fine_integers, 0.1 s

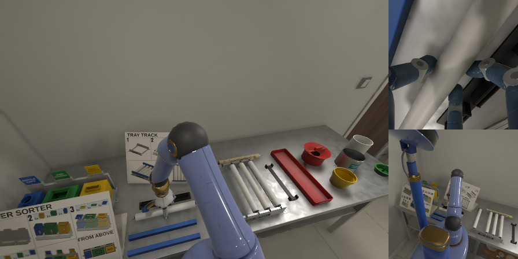R 433 179 38, 0 0 -100, 100 0 0, 33, tips 0 -29 146, 17 13 144, -17 13 144. Base. Camera 25 132 826, 77 -18 -61, -23 -97 0
43309,17856,3754,22149,22243,60,3279,0,-2931,14626,1747,1340,14431,-1725,1344,14423,0,0,0

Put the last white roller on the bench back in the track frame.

43313,17865,4529,22172,22231,40,1790,0,-1958,14298,1283,757,14195,-1234,744,14171,0,-6,0
